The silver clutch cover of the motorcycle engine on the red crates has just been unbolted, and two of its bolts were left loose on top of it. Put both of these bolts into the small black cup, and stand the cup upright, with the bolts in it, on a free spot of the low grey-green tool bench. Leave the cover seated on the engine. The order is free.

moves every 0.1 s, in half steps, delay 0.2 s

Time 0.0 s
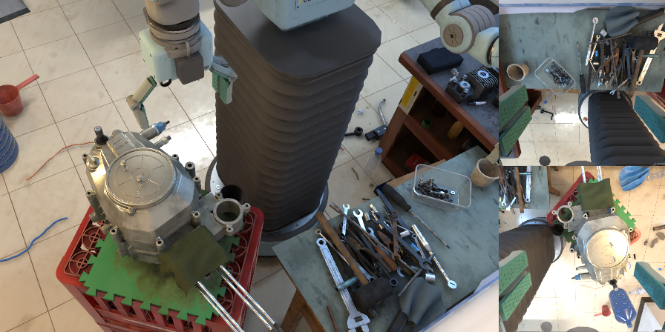C556 R482628363498600501413499450120e455575416 L655685390501600501414501449120e625646440

hold
R500496500 L500496500
R500484500e500486500 L500486500e500486500
R500470500e500470500 L500470500e500470500
R500456502e500456500 L500454500e500456500
R500446502e502450502 L498446502e500452500
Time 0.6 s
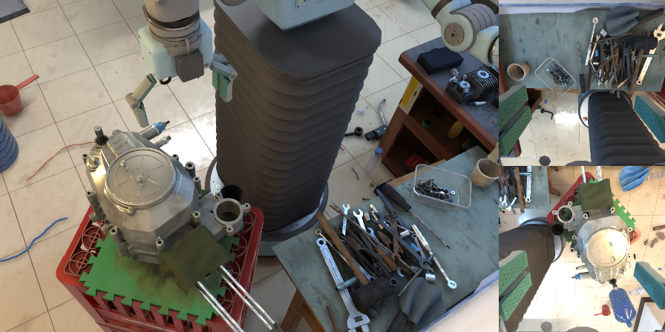C556 R482626362498600501413499450120e455574416 L655683389501600501414501449120e625646440

R500446502e502450502 L500448502e500452500
R500450500e502452500 L500450500e500452500
R500456500e500456500 L500456500e500454500
R500458500e500458500 L500458500e500456500
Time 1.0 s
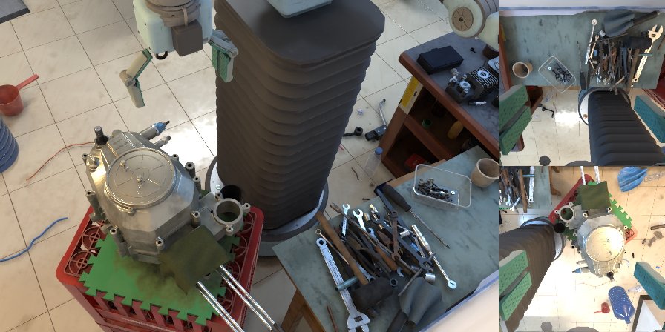C556 R483615363498600501413499450120e456565416 L655672390501600500414501449120e625636440

R500460500e498458500 L500458500e500458500
R500458500e498458498 L500458500e500456500
R500460500e498458498 L500460500e500458500
R500458502e498458500 L500458502e500458500
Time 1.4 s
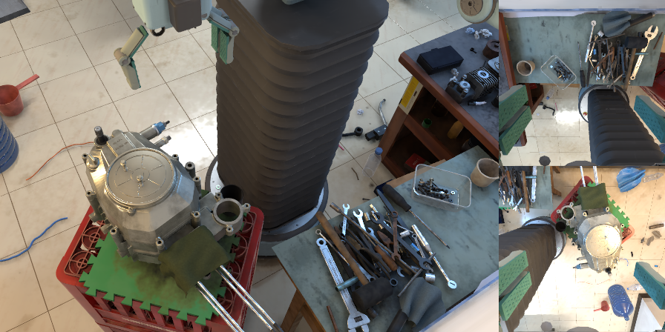C556 R482607362498600501413499450120e456555416 L655663389501600501414501449120e625626440

R500460502e498458500 L500458502e500460500
R500464500e496460499 L500464500e500462502
R500474500e493468497 L500476500e498468502
L500488500
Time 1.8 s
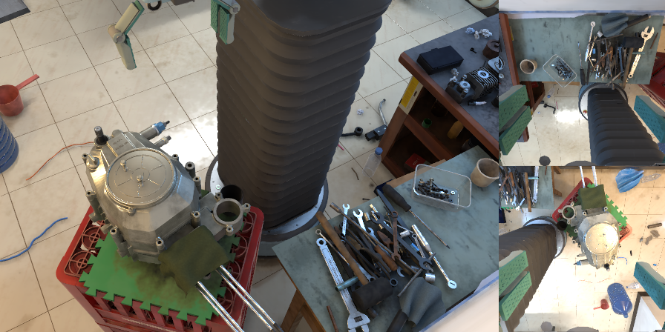C556 R482598363498600501413499450120e456547416 L655655390501600500414501449120e625618440

hold
hold
hold
hold
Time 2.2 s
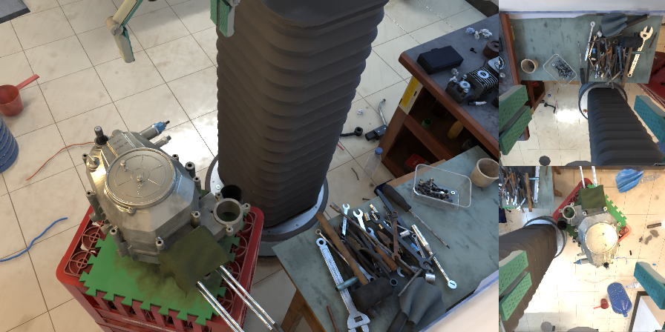C556 R482596363498600501413499450120e455543416 L655653390500600501414501449120e625614440

hold
R496502499
R480516494
R461540487502502502500
R444564482505502503500
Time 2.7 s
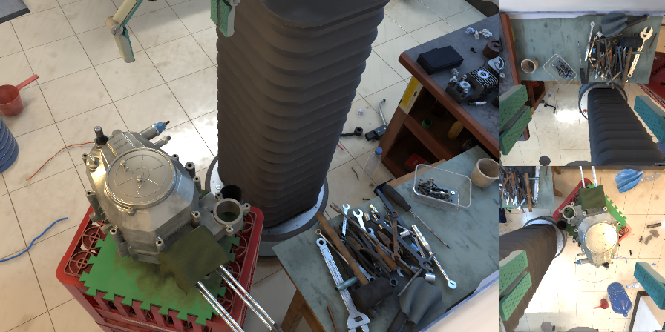C556 R482596362498600501413499450120e455543416 L655653390501600501414501449120e625614440

R431590479507502505500
R426614478507502505500
R431632483507504507500
R443648489508504509500
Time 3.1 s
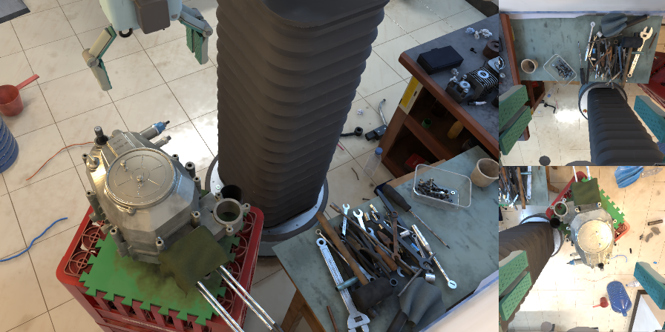C556 R472608359498600504413500451120e446556411 L655653390500600500414501449120e625614440

R459648498508504511500
R474646505510504510500
R490628512508504509500e503610493 Le500498500
R501608514506504509500
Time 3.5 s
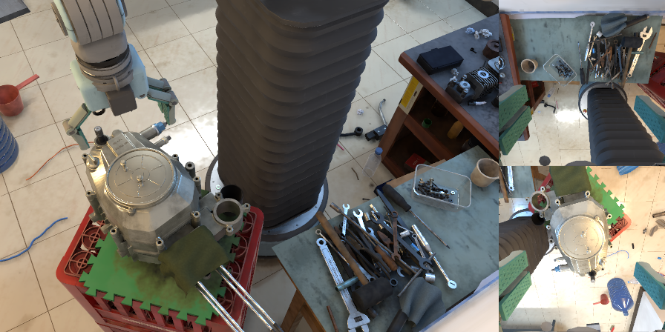C556 R460638356496599511412501453120e438586406 L655652389501600501414501449120e625614440

R507582513503502507500
R506550509
R503520506500500502500
hold
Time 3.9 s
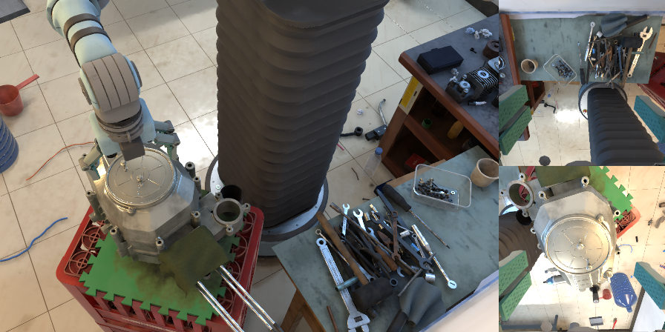C556 R459661358491598516410500456120e439606405 L655653389501600501414501449120e625614440

hold
hold
R502500500
R500504500500500500460
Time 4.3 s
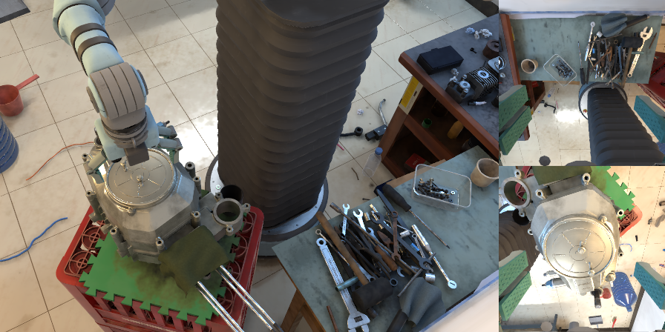C556 R459663359491598517410499456120e439608405 L655652390501600501414501449120e625614440

R500514502500500500460
R499526504500500500460
R499536506500500500460
R498538509500500500460
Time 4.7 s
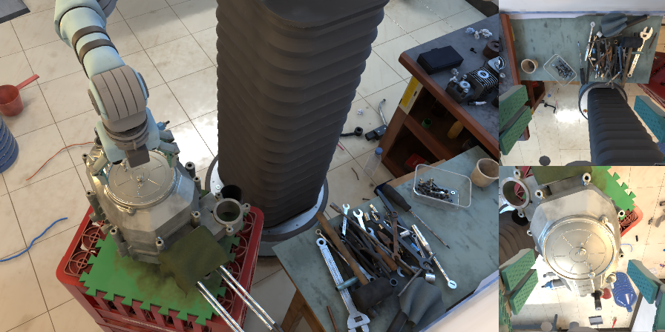C556 R459665359491598517410499456099e440609405 L655652390501600501414501449120e625614440

R497534507500500500465
R496524503500500500460
R498512500500500500473
R500500500
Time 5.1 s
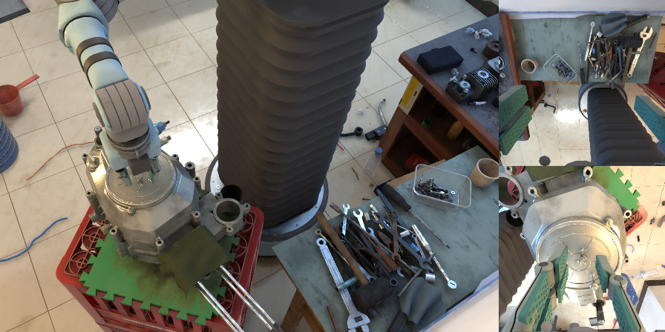C556 R459673361491598517410499456028e440612407 L655652390501600501414501449120e625614440

hold
hold
hold
R508478498
R522456496498502498500
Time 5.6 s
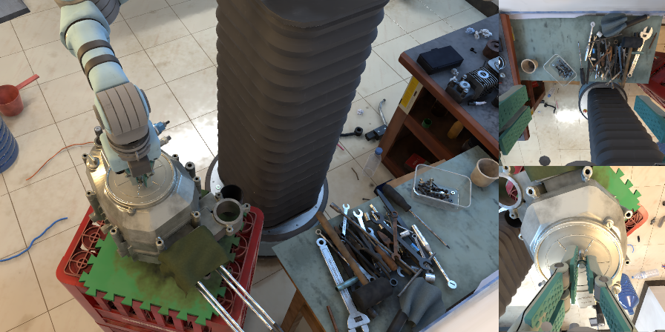C556 R459673360491598517410499456010e440613407 L655652390501600501414501449120e625614440

R550456496493506495500
R580470501491510494500
R598496510488512492500
R601522517486514492500
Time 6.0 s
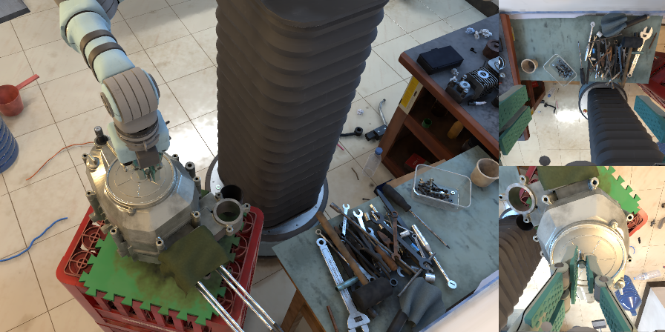C556 R465666360492599514409499458010e440611406 L655652390501600501414501449120e625614440

R593546529486516492500
R584560537488518492500
R570570544491520494500
R560576549491522496500
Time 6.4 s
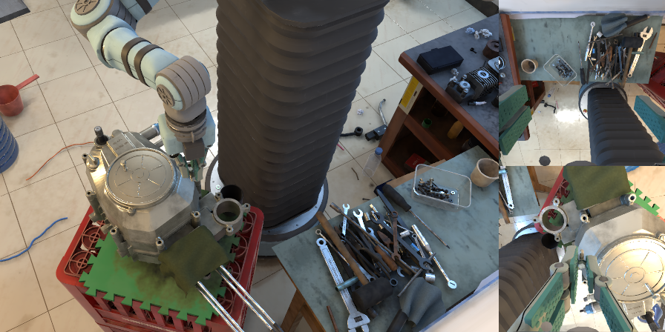C556 R484672364497600505405498468010e445623406 L655653389501600501414501449120e625614440

R549580556491522496500
R540582558493522497500
R531586555494522499500
R526584550494524499500
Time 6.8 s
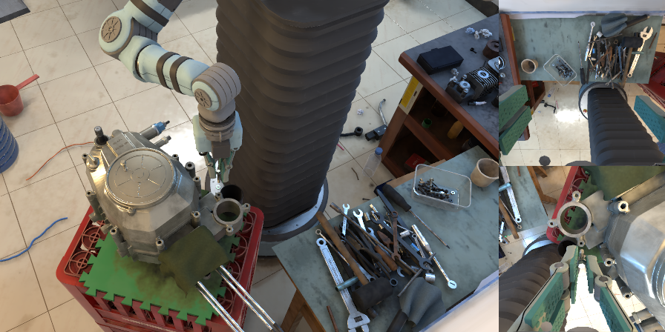C556 R496688374499600498402499482010e451640415 L655652390501600501414501449120e625614440

R520572541494520499500
R518556529494516499500
R511532516
hold
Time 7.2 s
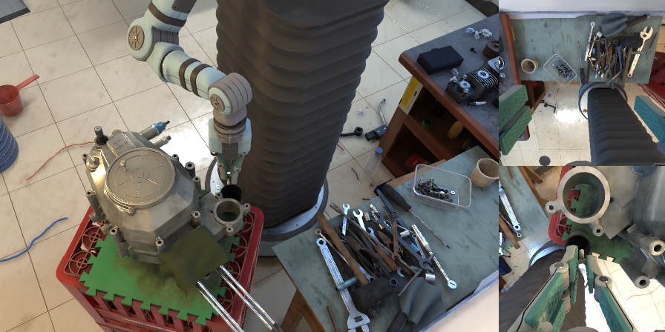C556 R501704383499600494400499498010e459653430 L655652390501600501414501449120e625614440

hold
hold
R501524496
R500550492
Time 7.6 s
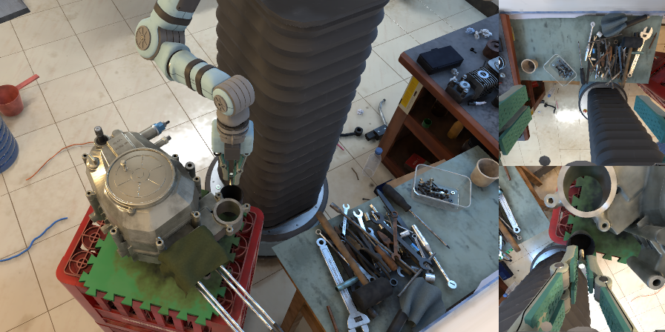C556 R502707385499600493400499500010e462656435 L655652390501600501414501449120e625614440

R503572493
R501574496
R502562498
R502542500
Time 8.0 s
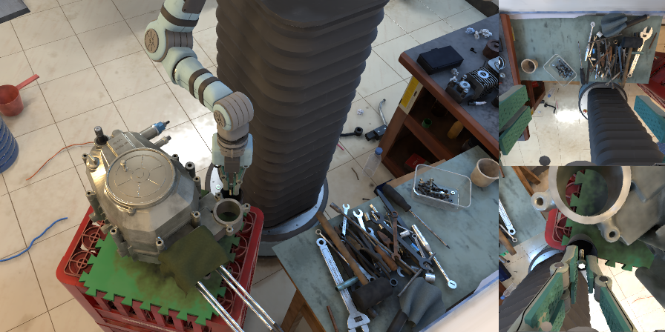C556 R502718383499600494400499500010e466659437 L655652390501600500414501449120e625614440

R500520500
hold
R500500500
hold
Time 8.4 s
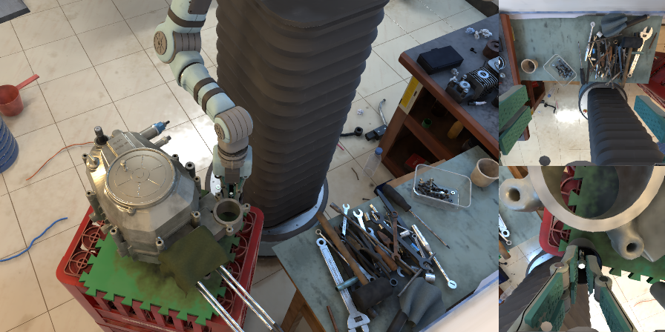C556 R502726383499600494400499500010e470661439 L655652390501600501414501449120e625614440

R500500500500500500507
hold
hold
hold
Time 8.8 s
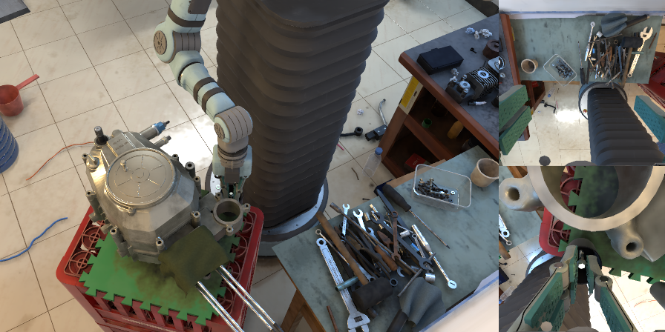C556 R502726383499600493400499500015e470661439 L655652390501600501414501449120e625614440

R500496500
R500476502
R502450502502500500500
R505424505507500497500
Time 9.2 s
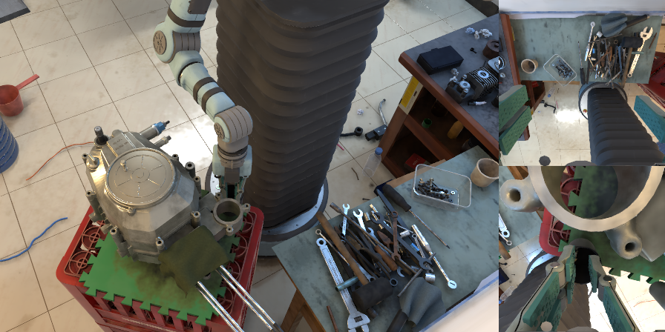C556 R502725383499600493400499500017e470661439 L655652390501600501414501449120e625614440

R505408507513500493500
R500400498517496493500
R490398482519492492517
R479402463515490493500
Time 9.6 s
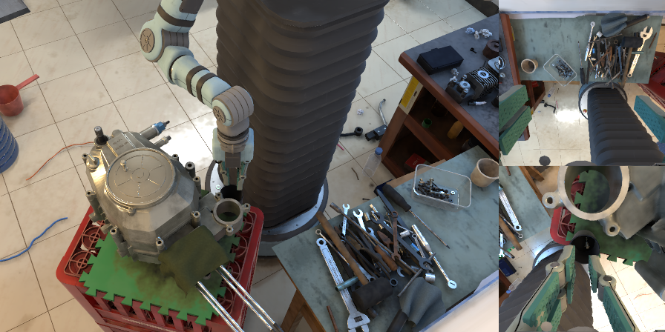C556 R503709384502600498400502500017e464657434 L655652390500600501414501449120e625614440

R470406449511488496500
R461412444510488498500
R453416446508490500500
R443424450507494503500
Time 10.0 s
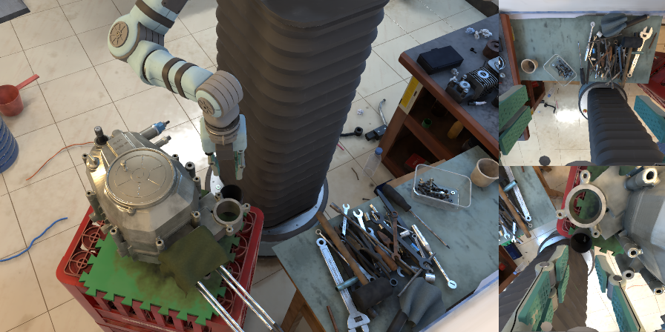C556 R498689376505600507400506492034e453644418 L655652390501600501414501449120e625614440

R432428454507496503500
R423434458509496504500
R416442465509498506500
R406452475512498508500
